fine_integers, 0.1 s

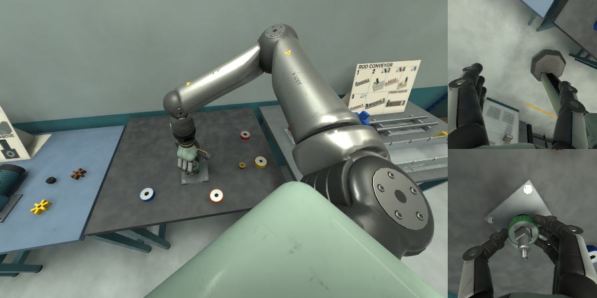R 490 -153 54, 0 1 -100, -49 87 1, 49, tips 0 -32 145, 23 26 146, 0 34 147, -23 27 146. L 344 443 354, 0 0 -100, 0 -100 0, 126, tips 0 76 145, 23 -74 147, 0 -74 147, -23 -74 147. Base. Head -36 50. Camera 116 -44 602, 52 -38 -77, -59 -81 0
48951,-15302,5419,7904,-30374,-109,4867,0,-3203,14475,2303,2649,14570,0,3434,14727,-2303,2671,14594,34393,44348,35375,31402,2,-27,12610,0,7573,14486,2303,-7409,14653,0,-7409,14653,-2303,-7409,14653,0,0,0,-6299,8726

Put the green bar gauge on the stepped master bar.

48905,-15262,4955,7908,-30376,-116,3367,0,-2121,14267,2303,2494,14550,0,2123,14507,-2303,2513,14553,34371,44361,35353,31410,1,-23,12610,0,7573,14486,2303,-7409,14653,0,-7409,14653,-2303,-7410,14653,0,12,2,-6295,8727
